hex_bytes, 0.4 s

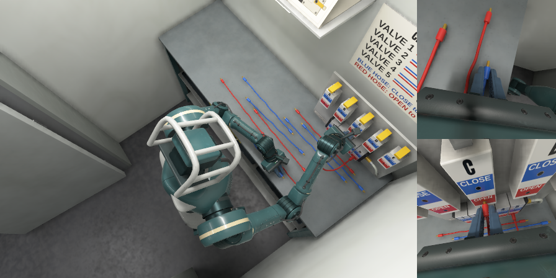R 441 1165 411, 61 68 41, 56 -1 -83, 11. L 180 1377 304, 37 81 -45, -77 0 -63, 11. Base. Camera 1393, -12 93 34, 99 12 0

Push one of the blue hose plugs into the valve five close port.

8547FE86B800800800FFF800800800800800800FFB800800800
